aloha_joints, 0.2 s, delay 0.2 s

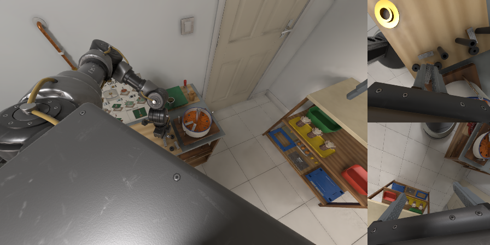R joints 131 25 -130 84 -74 38 142, 577 -290 536, 0 0 -100, 0 100 0, 110. L joints 72 47 -121 120 -55 -32 81, 329 308 114, 0 0 -100, 97 25 0, 15. Torso joints 914. Base. Head 32 59. Camera 108 36 814, 43 27 -86, 53 -85 0
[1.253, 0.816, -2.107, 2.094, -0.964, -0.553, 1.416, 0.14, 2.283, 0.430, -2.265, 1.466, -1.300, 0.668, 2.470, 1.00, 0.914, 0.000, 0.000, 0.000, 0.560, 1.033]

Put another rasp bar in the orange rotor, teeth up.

[1.383, 0.696, -2.022, 1.873, -1.056, -0.306, 1.344, 0.07, 2.283, 0.430, -2.265, 1.465, -1.300, 0.669, 2.470, 1.00, 0.914, 0.000, 0.000, 0.000, 0.558, 1.033]
